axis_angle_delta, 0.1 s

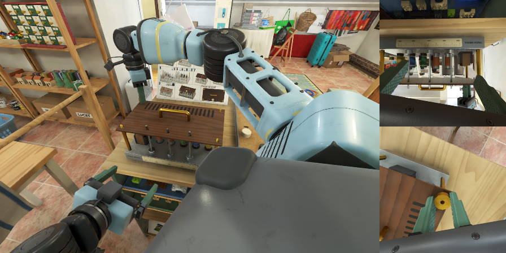R 632 -414 1008, 0 0 -100, 84 -54 0, 25. L 411 -170 955, 33 -83 -45, 94 26 20, 110. Base. Head -55 40. Camera 161 -70 1325, 44 -63 -64, -82 -57 0

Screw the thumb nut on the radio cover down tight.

right rotation: 0.00 0.00 -1.00 16.0; gripper: 2.2
left position: 0.0 0.0 0.0
base: 0.0 0.0 0.0
head: 0.1 0.0
